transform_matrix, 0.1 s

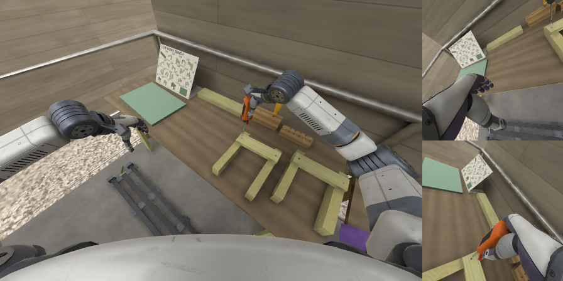R 613 -160 276, 8 13 -99, 99 13 10, 37, tips 13 17 128, 21 70 129, 2 69 125, -10 42 58, -22 41 53. L 469 284 253, 0 0 -100, -96 26 0, 81, tips 15 1 125, 21 -95 125, 4 -95 126, -12 -96 122, -27 -94 107. Base. Head 0 52. Camera 124 0 684, 62 0 -79, 0 -100 0
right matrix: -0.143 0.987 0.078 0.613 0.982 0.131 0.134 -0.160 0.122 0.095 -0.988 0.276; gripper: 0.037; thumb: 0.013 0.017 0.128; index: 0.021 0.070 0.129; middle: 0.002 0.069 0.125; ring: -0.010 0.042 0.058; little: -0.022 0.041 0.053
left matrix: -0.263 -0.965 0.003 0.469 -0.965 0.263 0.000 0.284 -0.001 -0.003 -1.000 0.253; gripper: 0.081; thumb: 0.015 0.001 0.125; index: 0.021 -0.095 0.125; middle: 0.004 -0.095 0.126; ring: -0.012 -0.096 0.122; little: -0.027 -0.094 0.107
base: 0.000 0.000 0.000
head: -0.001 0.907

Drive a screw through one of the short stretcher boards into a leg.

right matrix: -0.141 0.987 0.071 0.613 0.983 0.131 0.131 -0.161 0.120 0.088 -0.989 0.272; gripper: 0.022; thumb: 0.014 0.038 0.125; index: 0.021 0.063 0.128; middle: 0.004 0.053 0.118
left matrix: -0.263 -0.965 0.003 0.470 -0.965 0.263 0.000 0.284 -0.001 -0.002 -1.000 0.253; middle: 0.004 -0.096 0.125; little: -0.028 -0.095 0.107
head: -0.003 0.907
